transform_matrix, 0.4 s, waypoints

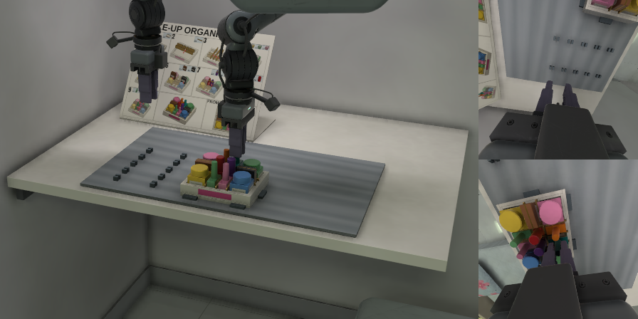R 250 69 96, -1 0 -100, 88 -47 0, 13. L 431 269 172, -1 0 -100, -89 46 1, 24. Base. Camera -1319 312 767, 90 -14 -40, -14 -99 3
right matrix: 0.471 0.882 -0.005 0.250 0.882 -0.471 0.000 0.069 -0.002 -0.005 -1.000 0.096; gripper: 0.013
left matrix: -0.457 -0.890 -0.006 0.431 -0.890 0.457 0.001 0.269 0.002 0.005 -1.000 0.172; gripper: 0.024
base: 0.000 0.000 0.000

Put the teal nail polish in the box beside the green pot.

right matrix: 0.471 0.882 -0.005 0.250 0.882 -0.471 0.001 0.069 -0.001 -0.005 -1.000 0.086; gripper: 0.000
left matrix: -0.457 -0.889 -0.005 0.431 -0.889 0.457 0.001 0.269 0.002 0.005 -1.000 0.172
